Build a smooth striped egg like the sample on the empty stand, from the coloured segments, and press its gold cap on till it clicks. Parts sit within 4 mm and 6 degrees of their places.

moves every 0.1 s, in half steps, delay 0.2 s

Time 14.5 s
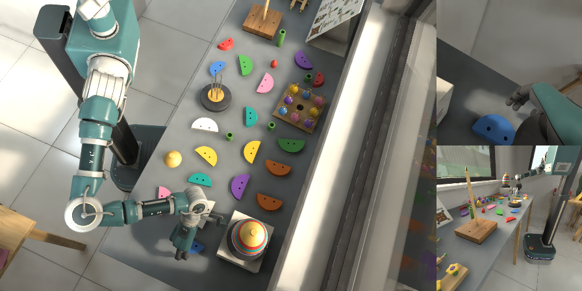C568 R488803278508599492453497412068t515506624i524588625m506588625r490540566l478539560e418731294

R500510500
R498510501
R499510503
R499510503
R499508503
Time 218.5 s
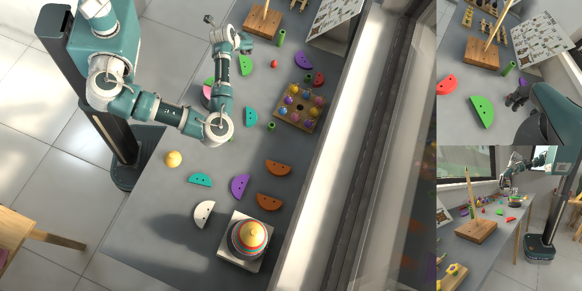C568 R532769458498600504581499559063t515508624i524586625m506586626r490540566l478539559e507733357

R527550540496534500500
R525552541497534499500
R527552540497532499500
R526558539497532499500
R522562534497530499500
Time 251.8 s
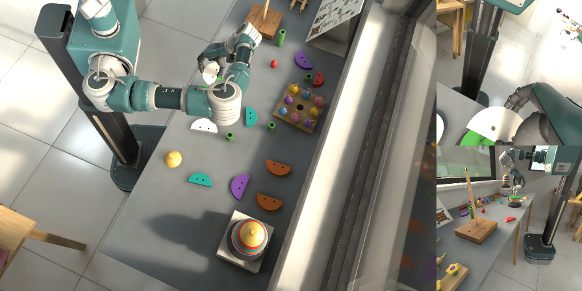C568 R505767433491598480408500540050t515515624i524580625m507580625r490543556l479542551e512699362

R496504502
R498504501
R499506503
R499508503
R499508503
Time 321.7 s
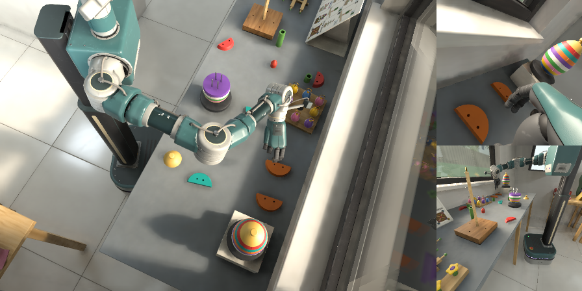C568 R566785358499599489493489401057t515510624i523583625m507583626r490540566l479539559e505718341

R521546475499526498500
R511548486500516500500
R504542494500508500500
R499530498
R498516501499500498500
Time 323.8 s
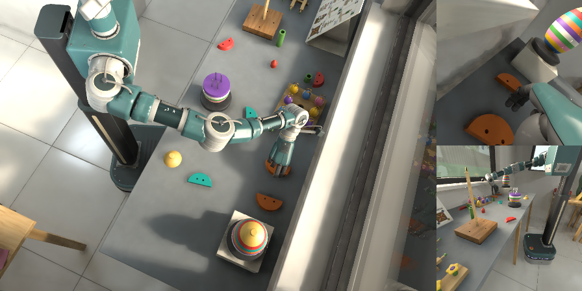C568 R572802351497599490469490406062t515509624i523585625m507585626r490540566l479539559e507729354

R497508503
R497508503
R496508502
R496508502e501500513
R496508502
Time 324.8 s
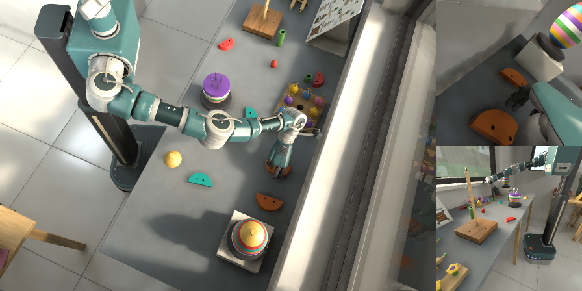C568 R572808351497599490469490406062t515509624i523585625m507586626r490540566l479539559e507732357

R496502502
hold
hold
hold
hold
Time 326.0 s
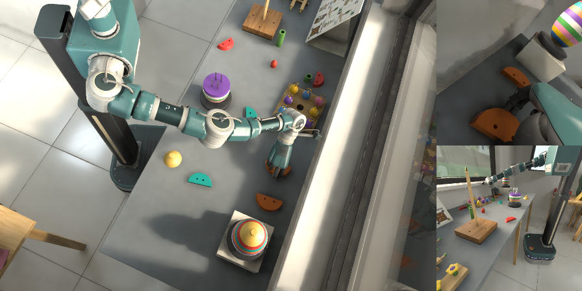C568 R572809351497599490469490406047t515516624i524578626m507578625r490540566l479539559e507733358

Rt500511499i500494499m500493499r500500497
Rr500500497l501501498
Rl501501498
Rr500500497l500500498
Rt500511498l500500498
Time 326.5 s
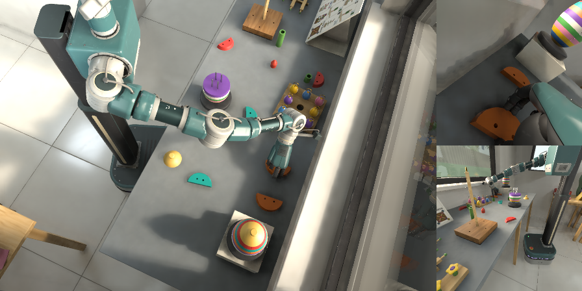C568 R572809351497599490469490406044t515518624i524577625m506577625r490540561l479540555e507733358

Rr500501497l500500498
hold
hold
Rr499501498l500501499
hold
hold
Ri499494500r500502499l499501499
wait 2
R496496502
R495492502
R493490503
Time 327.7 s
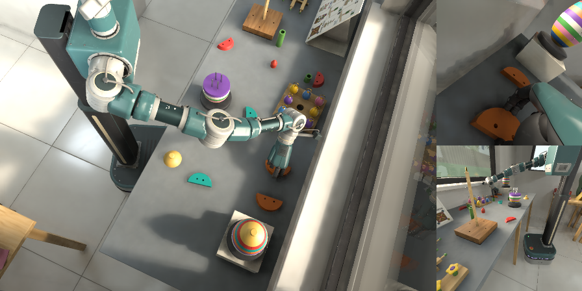C568 R572809351497599490469490406044t515518624i524577626m506577625r490543556l478542551e507733358

R493488503
R489486505
R487486506
R491490504
hold
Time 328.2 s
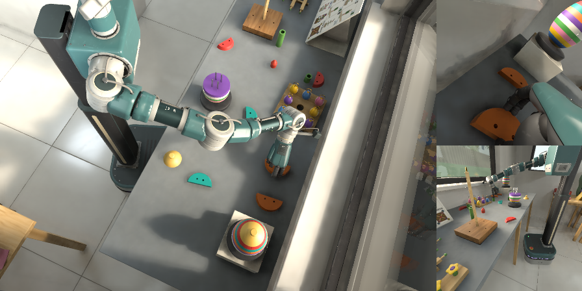C568 R571807351497599490469490405044t515518624i524577626m506577625r490543556l478542551e507731354

hold
hold
Rt501516497i499492498m500491498l501500500
Rt501518497i499491499
Rt501520496i499490498m500489497
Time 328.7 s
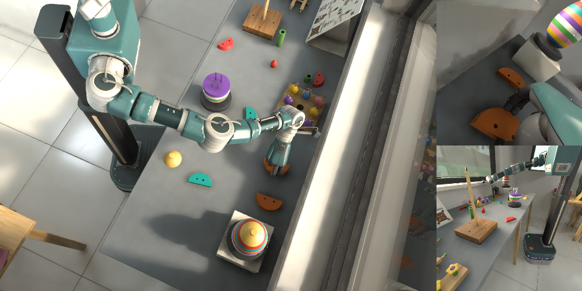C568 R570806352497599490469490406044t515518624i524577626m506577625r490543556l478542551e507731354

hold
hold
Rm500490498
hold
hold
hold
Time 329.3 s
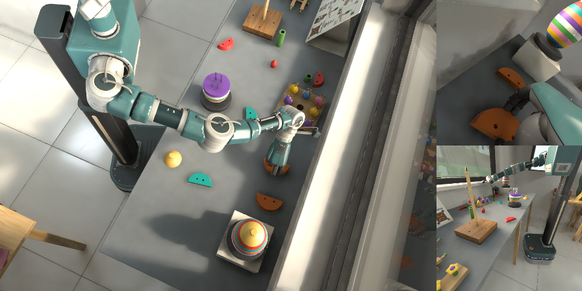C568 R570806352497599490469490406043t515518624i524576625m506576625r490543556l478542551e507731354

hold
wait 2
R493492508500498500500
R490484516500494500500
R484476523500488500500
R477468530500484500500
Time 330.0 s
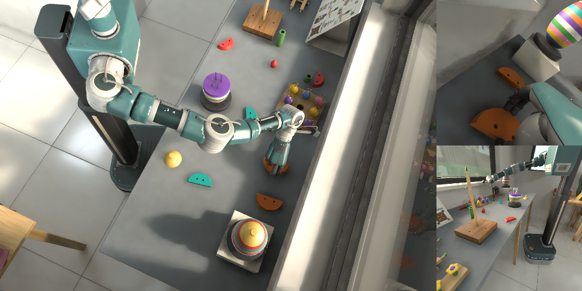C568 R570805353497599490470490405043t515518624i524576625m507576626r490543556l478542551e507730353

R467464539500478500500
R464464547500470500500
R465472549500466500500
R467482548500466500500e496480482
R468488545500464500500
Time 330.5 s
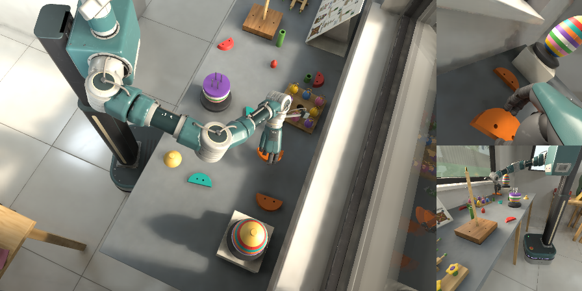C568 R563797362500600490491490401043t515518624i524576625m507576626r490543556l478542551e505725344

R469490543499464503500
R471492542499464503500
R471492542500464500500
R471492542500464500500
R471492542500464500500
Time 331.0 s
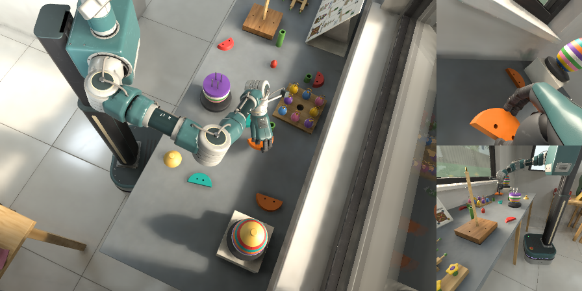C568 R555794374503599490525489404043t515518624i524576625m507576626r490543556l478542551e504721340

R470494545500464500500t503520496e502486499
R471494542498466501500
R475492538498470501500
R479496531500474500500
R485496525500480500500
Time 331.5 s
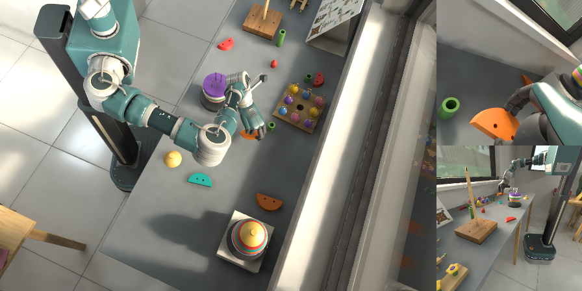C568 R547792386506599490557489419043t516518624i524576625m507576626r490543556l478542551e504718339

R488496517500486500500
R492498510
hold
Rt500520496
hold
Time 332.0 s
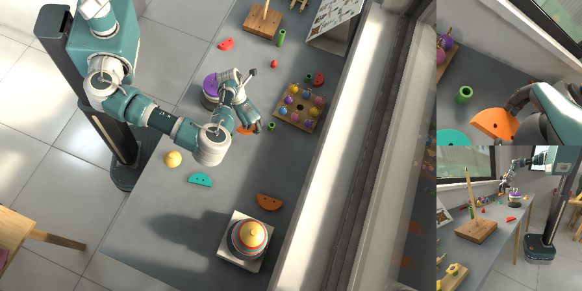C568 R544792390507599491566489426043t516518624i524576625m507576626r490543556l478542551e504717338

R497496503
R495488509500496500500
R491478515500494500500
R486466522500490500500e504478505
R481456531498486501500e507472510
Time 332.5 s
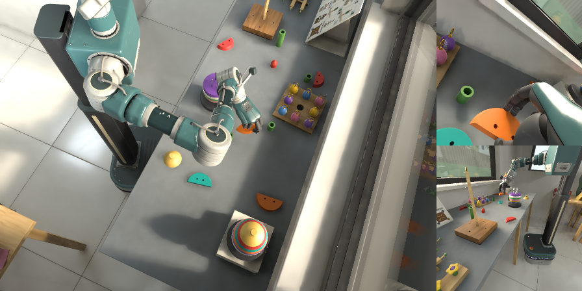C568 R544790391507599492567489427043t515518624i524576625m507576626r490543556l478542551e504717338

R476444539498484501500e507470510
R472436544500482500500e506466508
R468432545500480500500e507464510
R467430548498480501500e508446523
R468432550498480501500e509428529
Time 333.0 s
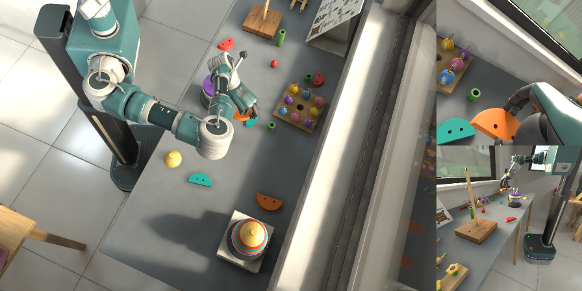C568 R538776400508599492577489437043t515518624i524576625m507576626r490543556l478542551e505710341

R465438553500480500500e505418535
R458448557500480500500e504430542
R451462562498482501500e504438553
R448478563500484500500e506458561
R446492564500486500500e510484561
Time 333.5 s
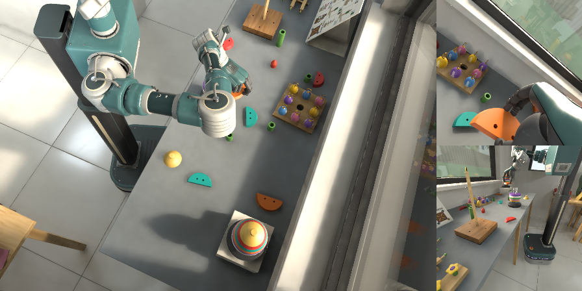C568 R528760414510599493588488453043t515518624i524576625m507576626r490543556l478542551e507692350

R452506553501490502500e512504554
R464516541501494502500
R480524523500496500500
R493526508
R498516501
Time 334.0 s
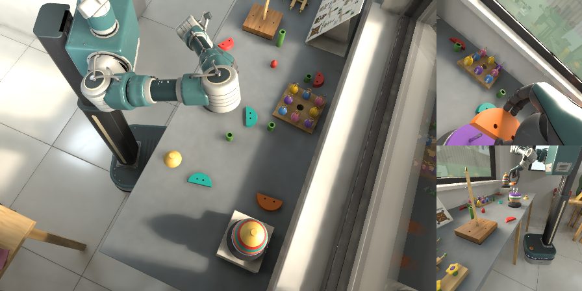C568 R517761428510599494592489462043t515518624i524576625m507576626r490543556l478542551e510687365

hold
hold
hold
R498502501500502500500
R498504501500504500500
R497506503
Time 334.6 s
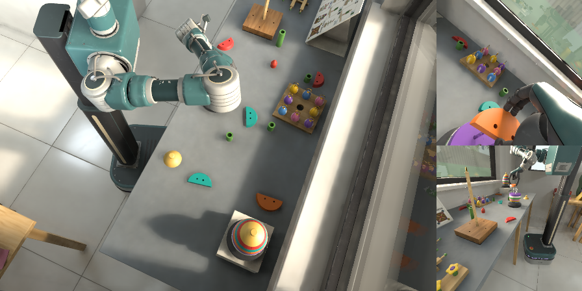C568 R517764428510599494592488462043t515518624i524576625m507576626r490543556l478542551e511690367

R497506503500502500500
R498504501500502500500
R498504501
hold
R497502503
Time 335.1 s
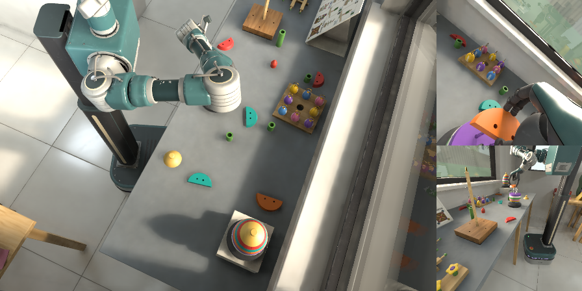C568 R516765428510599494591489460043t515518624i524576625m507576626r490543556l478542551e511691368

R497502503
R498504501
R498504501
hold
R499502503
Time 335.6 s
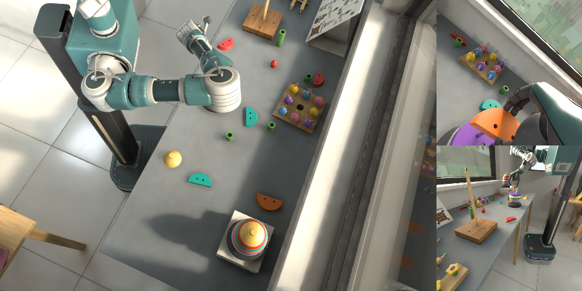C568 R516766428510599494591489460043t515518624i524576625m507576626r490543556l478542551e511692368

R499504503
R498504501
R498504501
R496504502
R496506502
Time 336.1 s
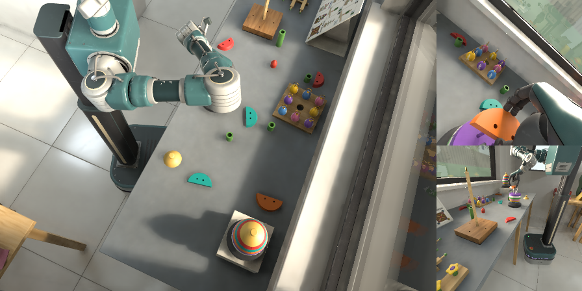C568 R517767428510599494591489460043t515518624i524576625m507576626r490543556l478542551e511692368

R498506501
R498506501
R498506501
R497508503
R497508503499500498500
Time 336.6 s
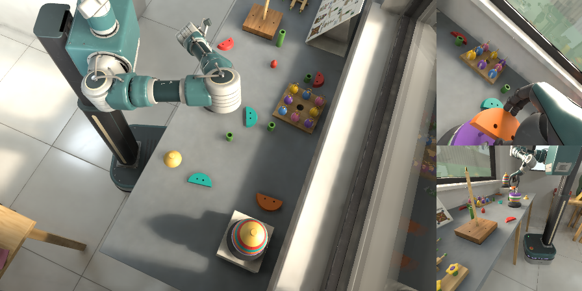C568 R516769428510599494591489460043t515518624i524576625m507576626r490543556l478542551e511694368

R496506502498500496500
R496506502
R496508502499500498500
R498508501498500496500
R498508501
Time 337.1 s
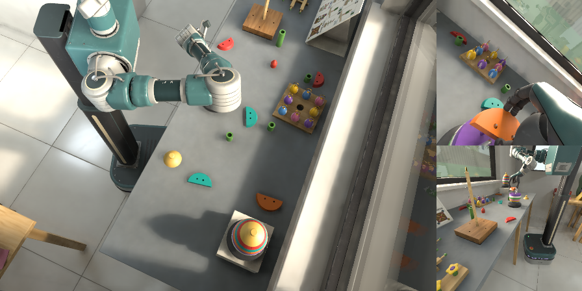C568 R516771428511599494591487460043t515518624i524576625m507576626r490543556l478542551e512695370

R496508502499500498500
R497506503498500496500
R499506503
R496508502498500496500
R496508502e500500509
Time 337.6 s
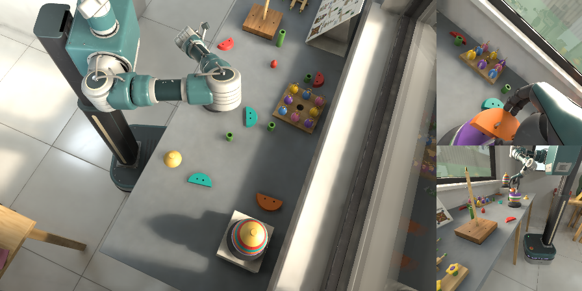C568 R516773428514599492590484460043t515518624i524576625m507576626r490543556l478542551e512697371

R496508502499500498500
R496504502499500498500
hold
R498500501
hold
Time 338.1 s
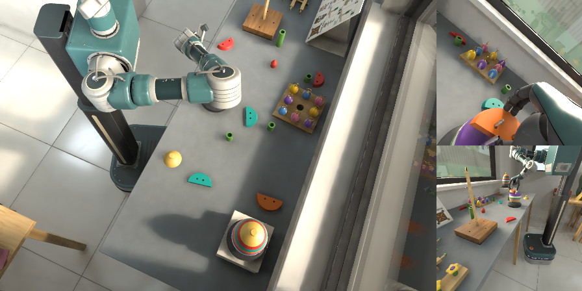C568 R516775428516598492590482460043t515518624i524576625m507576626r490543556l478542551e512697373

Rt503520496m500490497
hold
R498500501
R498502501
hold
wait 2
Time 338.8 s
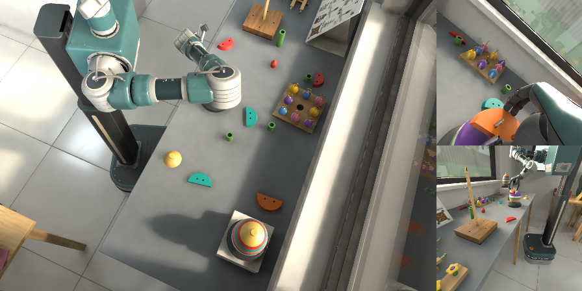C568 R516775428516598492590482460043t516518624i524576625m507576626r490543556l478542551e512697373

hold
R499504503
R499508503
R498508501
R498506501
R498506501
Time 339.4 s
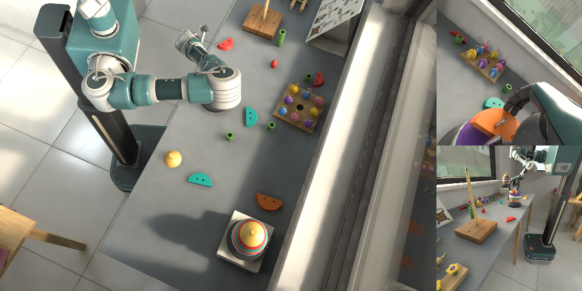C568 R516777428516598492590482460043t516518624i524576625m507576625r490543556l478542551e512698373

R498506501
R499504503
R499502503
Rt501520496
R498500501
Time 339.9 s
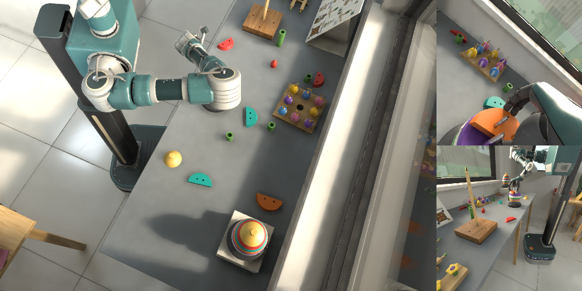C568 R516778428516598492590482460043t516518624i524576625m507576625r490543556l478542551e512699374

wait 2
Rt500510499i499495500m500495499
Rt500501500i500499500m500499500
Rt500499500i500501500m500501500
Rt500499500i500502500m500502500
Rt500499500i500503500m500502500
